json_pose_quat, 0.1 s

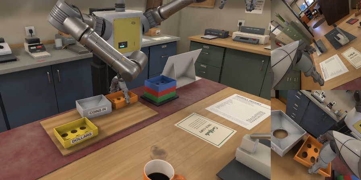R 441 -317 37, 0 -1 -100, -100 5 0, 98, tips 9 -7 133, 25 108 136, 7 107 135, -11 107 131. L 750 61 454, 0 0 -100, -100 0 0, 104, tips 9 10 133, 25 -112 135, 6 -113 135, -11 -113 131. Camera 1186 -882 505, -68 61 -42, 67 75 1
{"right": {"position": [0.441, -0.317, 0.037], "rotation": [0.004, 0.690, -0.724, 0.002], "gripper": 0.098, "thumb": [0.009, -0.007, 0.133], "index": [0.025, 0.108, 0.136], "middle": [0.007, 0.107, 0.135], "ring": [-0.011, 0.107, 0.131]}, "left": {"position": [0.750, 0.061, 0.454], "rotation": [0.000, 0.707, -0.707, -0.001], "gripper": 0.104, "thumb": [0.009, 0.010, 0.133], "index": [0.025, -0.112, 0.135], "middle": [0.006, -0.113, 0.135], "ring": [-0.011, -0.113, 0.131]}}

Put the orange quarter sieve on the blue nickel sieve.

{"right": {"position": [0.442, -0.318, 0.038], "gripper": 0.080, "thumb": [0.010, 0.030, 0.135], "index": [0.024, 0.087, 0.138], "middle": [0.007, 0.097, 0.135], "ring": [-0.011, 0.101, 0.132]}, "left": {"position": [0.749, 0.061, 0.454]}}
